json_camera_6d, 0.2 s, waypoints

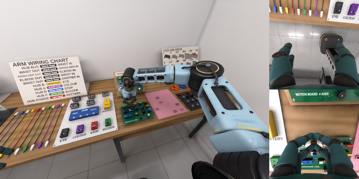R -39 79 616, -5 66 75, 96 -17 21, 0, tips 19 -7 130, 19 6 130, -19 7 130, -19 -6 130. L -435 210 236, 0 77 63, 94 -22 27, 112, tips 19 66 131, 19 -66 131, -19 -66 131, -19 66 131. Base. Camera 1304, 0 -77 -63
{"right": {"position": [-0.039, 0.079, 0.616], "rotation": [-0.268, -0.736, 0.622, 0.962, -0.169, 0.214], "gripper": 0.000, "thumb": [0.019, -0.007, 0.130], "index": [0.019, 0.006, 0.130], "middle": [-0.019, 0.007, 0.130], "ring": [-0.019, -0.006, 0.130]}, "left": {"position": [-0.435, 0.210, 0.236], "rotation": [-0.353, -0.592, 0.724, 0.936, -0.223, 0.274], "gripper": 0.112, "thumb": [0.019, 0.066, 0.131], "index": [0.019, -0.066, 0.131], "middle": [-0.019, -0.066, 0.131], "ring": [-0.019, 0.066, 0.131]}, "base": [0.000, 0.000, 0.000]}

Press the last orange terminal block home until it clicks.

{"right": {"position": [-0.039, 0.088, 0.625], "rotation": [-0.268, -0.736, 0.622, 0.962, -0.169, 0.215], "gripper": 0.000, "thumb": [0.019, -0.005, 0.130], "index": [0.019, 0.003, 0.129], "middle": [-0.019, 0.004, 0.129], "ring": [-0.019, -0.003, 0.129]}, "left": {"position": [-0.435, 0.210, 0.236], "rotation": [-0.353, -0.591, 0.725, 0.936, -0.223, 0.274], "gripper": 0.112, "thumb": [0.019, 0.066, 0.131], "index": [0.019, -0.066, 0.131], "middle": [-0.019, -0.066, 0.131], "ring": [-0.019, 0.066, 0.131]}, "base": [0.000, 0.000, 0.000]}
